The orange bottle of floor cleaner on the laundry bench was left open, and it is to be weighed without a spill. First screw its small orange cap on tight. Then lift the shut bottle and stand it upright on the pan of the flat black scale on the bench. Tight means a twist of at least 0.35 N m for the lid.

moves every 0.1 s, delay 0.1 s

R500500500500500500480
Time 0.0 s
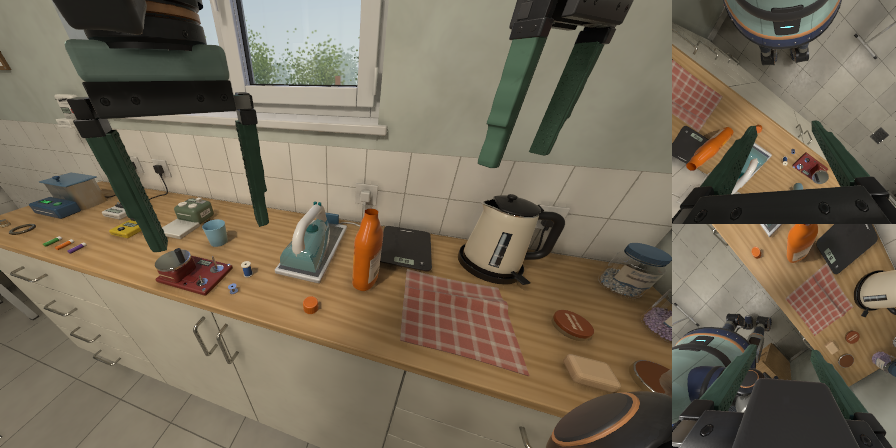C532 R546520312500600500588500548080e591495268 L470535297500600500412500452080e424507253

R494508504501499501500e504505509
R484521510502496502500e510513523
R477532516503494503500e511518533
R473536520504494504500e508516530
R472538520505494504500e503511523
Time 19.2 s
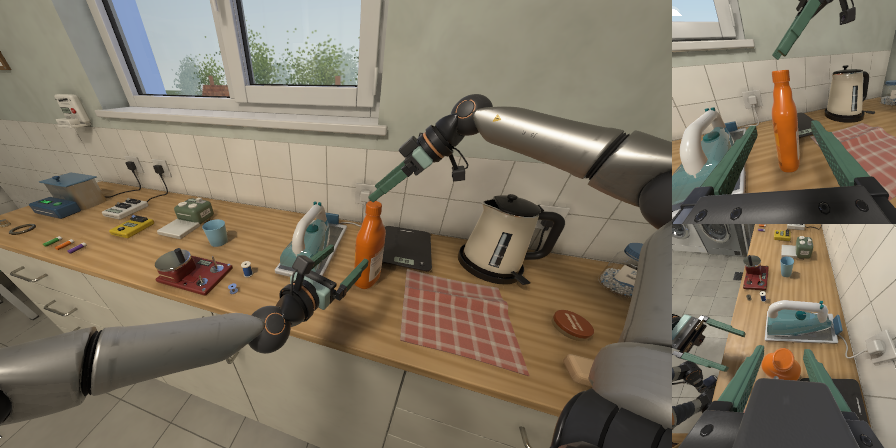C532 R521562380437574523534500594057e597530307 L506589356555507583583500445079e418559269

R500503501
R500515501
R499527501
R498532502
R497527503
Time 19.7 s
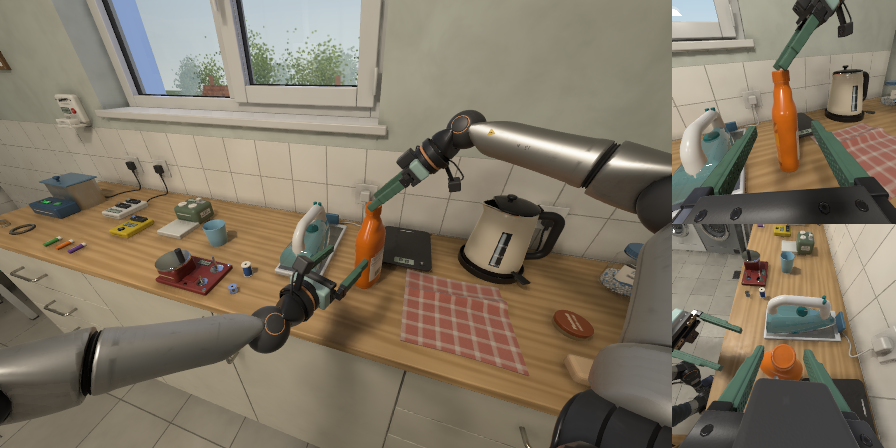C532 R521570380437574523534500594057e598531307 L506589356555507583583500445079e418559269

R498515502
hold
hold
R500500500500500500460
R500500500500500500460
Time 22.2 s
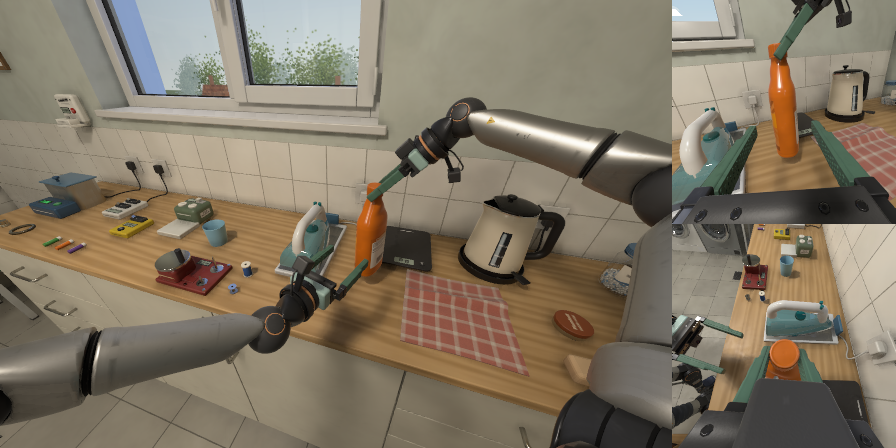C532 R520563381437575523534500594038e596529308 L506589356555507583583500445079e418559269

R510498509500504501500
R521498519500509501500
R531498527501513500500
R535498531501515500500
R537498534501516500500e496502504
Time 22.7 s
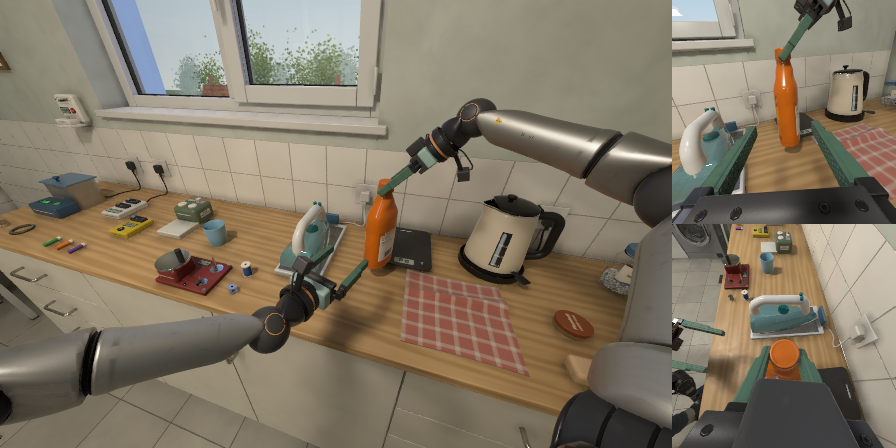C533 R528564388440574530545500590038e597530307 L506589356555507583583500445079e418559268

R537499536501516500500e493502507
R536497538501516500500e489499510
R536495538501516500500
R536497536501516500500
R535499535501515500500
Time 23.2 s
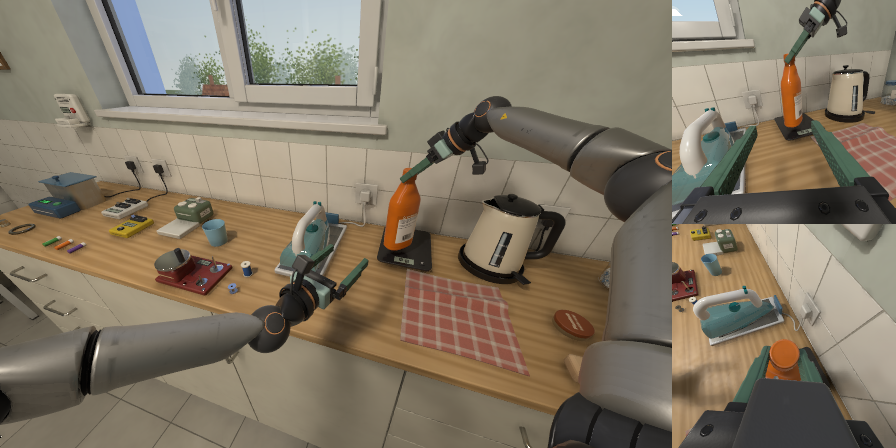C532 R550564411453574548571500570038e591529312 L506589356555507583583500445079e418559268

R527505526501511500500
R516510514500507500500
R508511506500504500500
R503510501
R502506499
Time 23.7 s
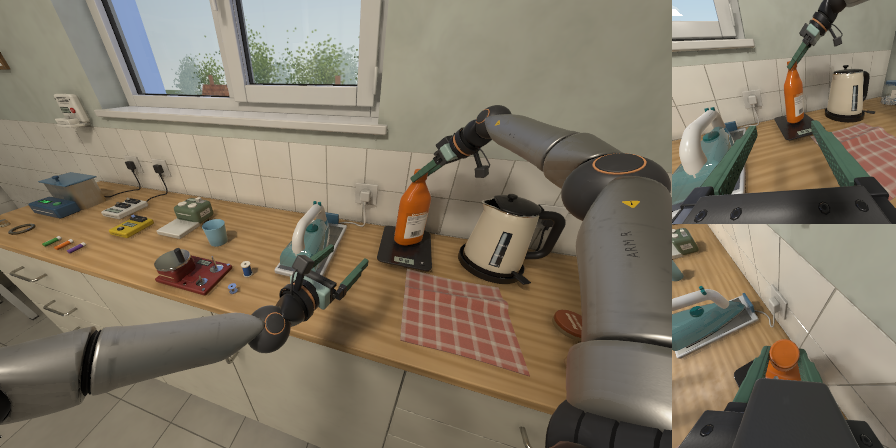C533 R560569421461574554581500559038e584532317 L506589356555507583583500445079e418559268

R501500498
hold
hold
R500500499500500500515
R500500499500500500512
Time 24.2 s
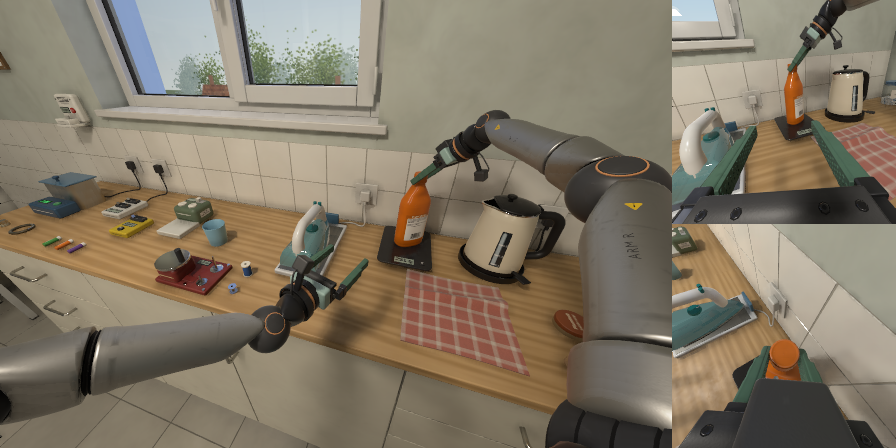C532 R561571421461574555581499559038e585533317 L506589356555507583583500445079e418559268

hold
hold
R501500499499500500520
R505490491
R509478481
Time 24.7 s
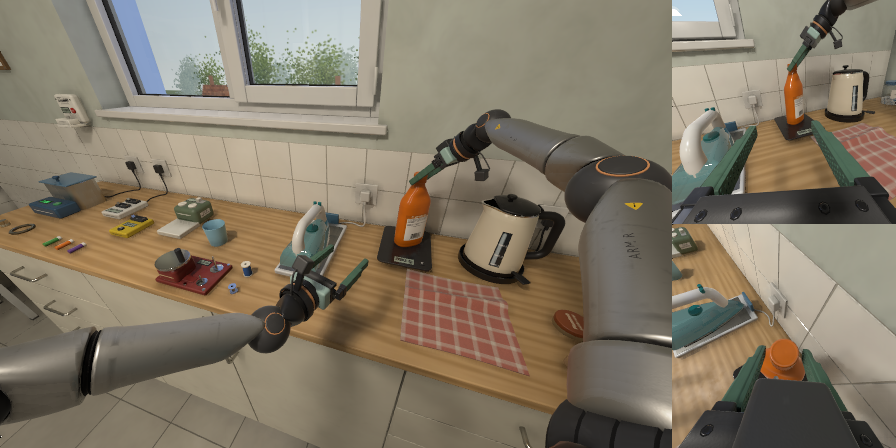C532 R561570421461574554581500559057e585533317 L506589356555507583583500445079e418559269

R510469472
R508465467e529492474
R502470467e525497476
R499477472e519499481
R498488484e510500490
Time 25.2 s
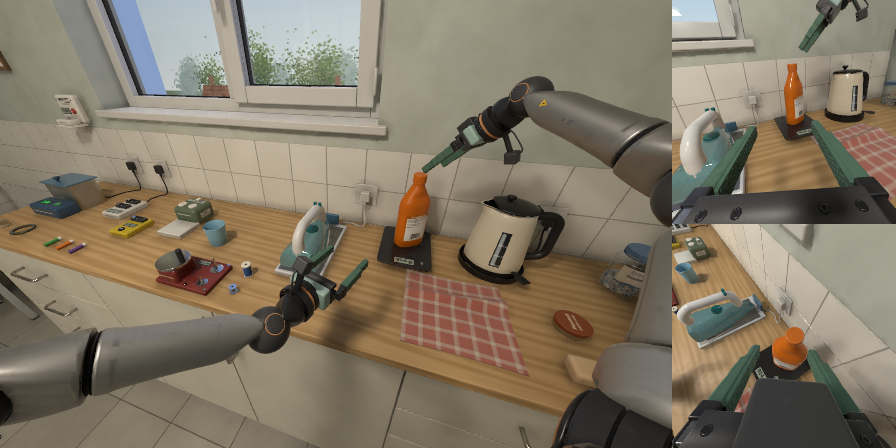C532 R564554405461574555581500558070e598528306 L506589356555507583583500445079e418559269

R499496495e503500497
Re499500500
R500500500
hold
hold
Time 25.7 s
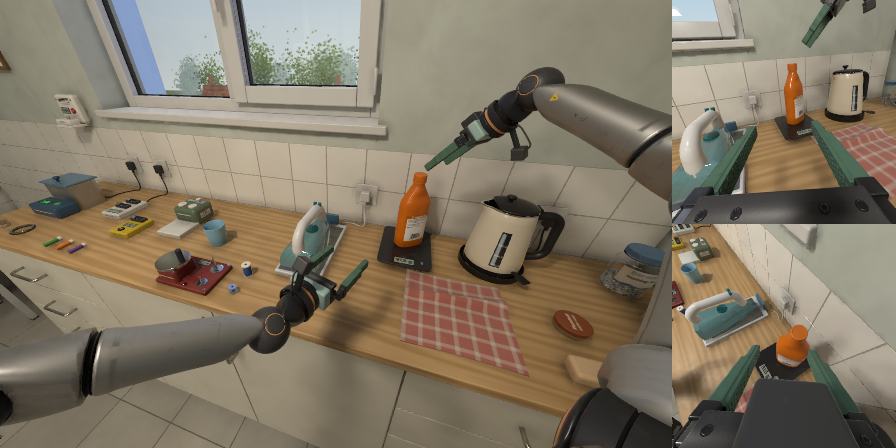C532 R564552402461574554581500559070e601528303 L506589356555507583583500445079e418559269

hold
R500501501
hold
hold
hold
hold
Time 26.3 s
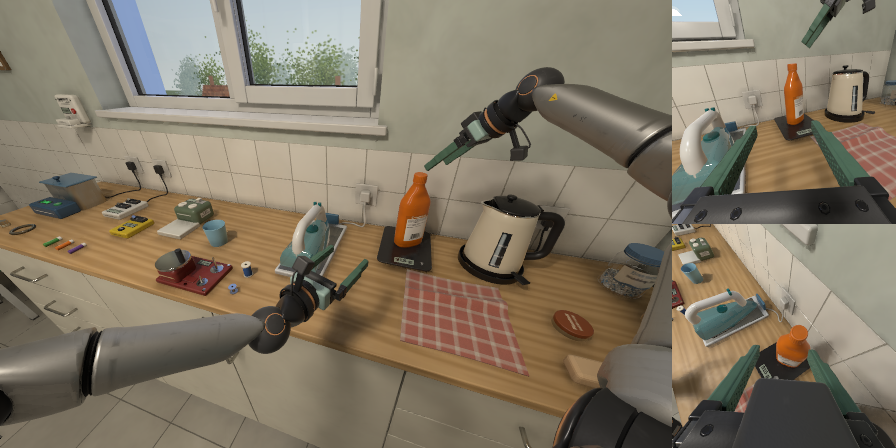C532 R564552403461574554581500559070e601528303 L506589356555507583583500445079e418559269

hold
hold
hold
hold
hold
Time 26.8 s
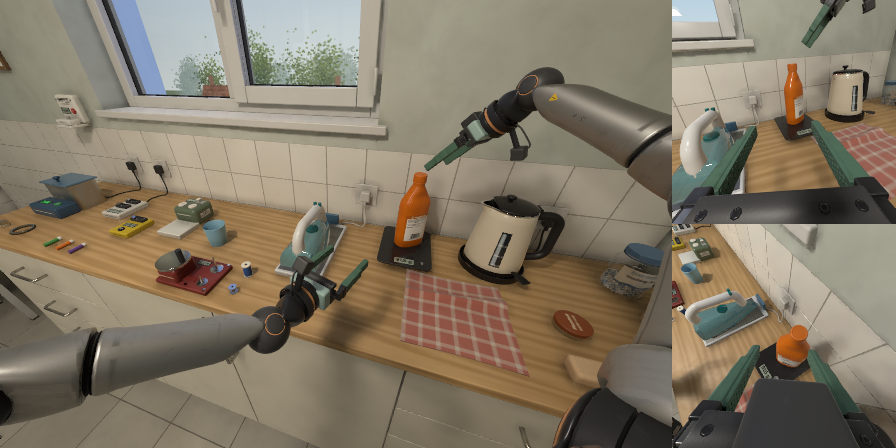C532 R564552403461574554581500559070e601528303 L506589356555507583583500445079e418559269

done
